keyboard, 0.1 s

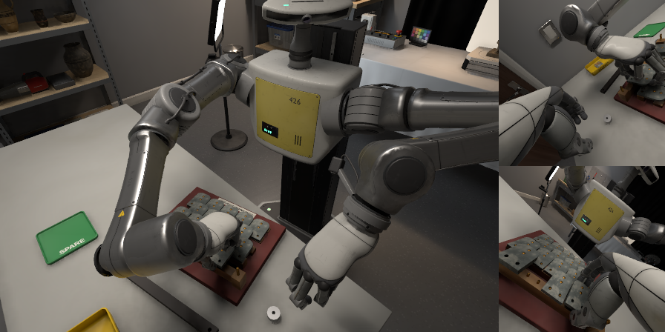R -81 524 349, 3 100 7, 52 -8 85, 52, tips 13 16 134, 26 85 135, 7 85 135, -11 46 62. L 92 462 240, 0 100 0, 79 0 61, 35, tips 14 -25 134, 25 -76 135, 7 -77 135, -11 -43 71. Base. Camera 589, -2 64 77, 100 4 0

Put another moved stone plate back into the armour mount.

R> f1 x15
